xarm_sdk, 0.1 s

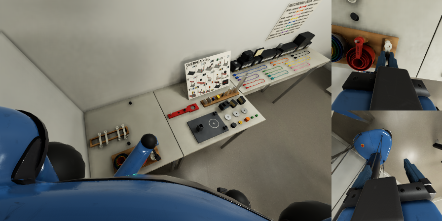R 123 -215 174, 0 0 -100, 0 -100 0, 94. L 333 168 102, 21 15 -97, 57 -82 0, 12. Base. Head 12 58. Camera 97 14 927, 52 11 -85, 21 -98 0
right.set_servo_cartesian([122.5, -215.3, 174.2, 180.0, 0.0, 0.0])
right.set_gripper_position(850)
left.set_servo_cartesian([332.8, 167.9, 102.4, -179.9, -14.9, 34.8])
left.set_gripper_position(108)
base.move(0.0, 0.0, 0.0)
head.move(12.0, 57.9)

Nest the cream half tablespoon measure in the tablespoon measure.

right.set_servo_cartesian([122.6, -215.3, 174.2, 180.0, 0.0, 0.0])
left.set_servo_cartesian([333.8, 168.1, 98.2, -179.9, -15.0, 34.8])
left.set_gripper_position(64)
